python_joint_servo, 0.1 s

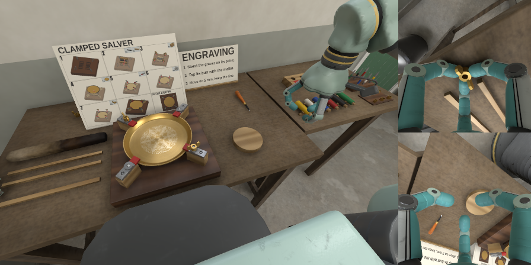R joints 101 80 -78 119 -130 140 74, 350 -419 964, 0 0 -100, -6 100 0, 36, tips 0 -26 132, 23 13 133, -22 13 132. L joints 89 72 -96 88 -120 99 -15, 457 510 800, 0 0 -100, 100 0 0, 13, tips 0 16 132, 12 -8 132, -12 -7 132. Torso joints 255. Base. Head -17 49. Camera 99 -23 1288, 63 -20 -75, -30 -95 0
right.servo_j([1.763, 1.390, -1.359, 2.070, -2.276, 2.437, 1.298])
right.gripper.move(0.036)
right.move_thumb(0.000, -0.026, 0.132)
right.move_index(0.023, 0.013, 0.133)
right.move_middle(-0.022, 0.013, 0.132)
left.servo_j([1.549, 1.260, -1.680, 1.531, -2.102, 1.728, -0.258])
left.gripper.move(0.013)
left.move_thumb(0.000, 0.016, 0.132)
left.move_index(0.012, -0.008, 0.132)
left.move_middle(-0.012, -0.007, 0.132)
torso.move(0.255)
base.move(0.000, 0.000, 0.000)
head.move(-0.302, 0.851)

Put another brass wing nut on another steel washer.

left.servo_j([1.572, 1.264, -1.678, 1.540, -2.110, 1.759, -0.267])
left.gripper.move(0.000)
left.move_thumb(0.000, 0.012, 0.130)
left.move_index(0.007, -0.004, 0.129)
left.move_middle(-0.008, -0.005, 0.129)
head.move(-0.300, 0.851)
